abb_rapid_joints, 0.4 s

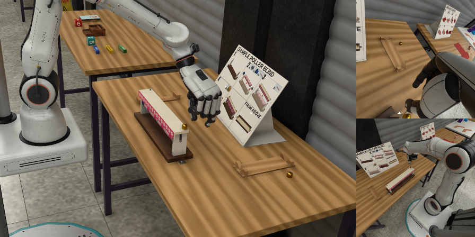R joints 14 6 116 -53 49 60, 558 -208 170, -6 3 -100, 48 -87 -5, 18, tips 22 39 176, 22 94 178, 9 61 105, -14 57 94, -30 55 84. Torso joints 504. Base. Camera -97 -1379 879, 38 79 -47, 91 -41 5
MoveAbsJ [14.2,5.8,116.2,-52.8,48.8,59.9], vmax, fine, tool0;
g_MoveTo 17.5;
Set_thumb [21.7,38.9,176.1];
Set_index [21.8,94.3,178.0];
Set_middle [9.1,61.2,104.9];
Set_ring [-13.9,57.0,93.7];
Set_little [-30.3,55.4,84.3];
Set_torso [504.1];
Set_base [0.0,0.0,0.0];

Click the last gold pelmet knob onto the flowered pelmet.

MoveAbsJ [20.1,20.6,100.9,-44.9,42.4,46.2], vmax, fine, tool0;
g_MoveTo 17.1;
Set_thumb [21.9,39.0,176.1];
Set_index [21.2,93.9,177.5];
Set_middle [9.0,61.1,104.8];
Set_ring [-13.9,57.1,93.8];
Set_little [-30.1,55.5,84.4];
Set_base [-0.1,0.0,0.0];
